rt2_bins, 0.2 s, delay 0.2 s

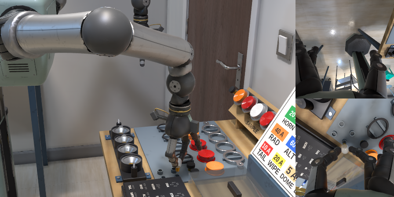R 500 -301 65, 0 0 -100, 63 78 0, 17, tips 0 -17 145, 23 93 136, 0 17 147, -23 92 137. L 447 317 194, 0 0 -100, 0 -100 0, 126, tips 0 76 145, 23 -100 131, 0 -74 147, -23 -100 131. Base. Camera 305 -1280 646, 10 92 -37, 99 -11 1

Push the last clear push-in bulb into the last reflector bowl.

0 98 140 133 128 128 128 251 128 128 128 128 128 128 128 128 128 128 127 129 128 128 128 128 128 128 0 128 128 128 128 128 128 128 128 128 128 128 128 128 128 128
